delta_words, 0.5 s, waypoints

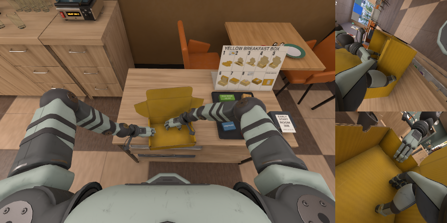R 36 800 338, -1 100 2, -100 -1 5, 61, tips 13 1 104, 18 75 105, 4 74 105, -11 77 102. L -119 784 292, -1 97 24, -99 2 -11, 3, tips 14 -47 102, 18 -62 105, 3 -64 104, -10 -66 102. Base. Head 0 60. Camera 1554, 0 87 50, 100 0 0

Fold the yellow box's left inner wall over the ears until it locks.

R right 3 down 11 near 4 tipright 1 close 1t500503500i500501500m500502501r500500500 L right 3 down 1 away 3 tipaway 19 close 3t506468473i499517497m500505499r500500500 B500500500
